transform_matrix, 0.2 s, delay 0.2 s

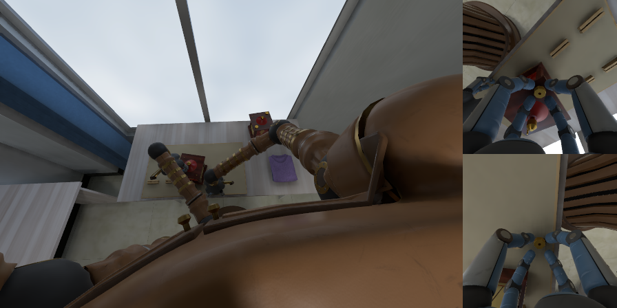R 364 -12 779, 0 0 -100, -44 90 0, 37, tips 0 -28 178, 29 0 179, -1 28 179, -28 1 179. L 506 173 945, 0 -1 -100, 27 96 -1, 36, tips 0 28 179, 28 0 179, 0 -28 179, -28 0 179. Camera 93 -23 1848, 41 -15 -90, -35 -94 0
right matrix: -0.899 -0.438 0.000 0.364 -0.438 0.899 0.000 -0.012 0.000 0.000 -1.000 0.779; gripper: 0.037; thumb: 0.000 -0.028 0.178; index: 0.029 0.000 0.179; middle: -0.001 0.028 0.179; ring: -0.028 0.001 0.179
left matrix: -0.964 0.265 0.004 0.506 0.265 0.964 -0.014 0.173 -0.008 -0.012 -1.000 0.945; gripper: 0.036; thumb: 0.000 0.028 0.179; index: 0.028 0.000 0.179; middle: 0.000 -0.028 0.179; ring: -0.028 0.000 0.179

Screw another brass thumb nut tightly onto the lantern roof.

right matrix: -0.899 -0.438 0.001 0.364 -0.438 0.899 0.001 -0.012 -0.001 0.000 -1.000 0.779; ring: -0.029 0.001 0.179
left matrix: -0.914 -0.405 0.003 0.506 -0.405 0.914 -0.008 0.172 0.000 -0.008 -1.000 0.945; thumb: 0.000 0.027 0.179
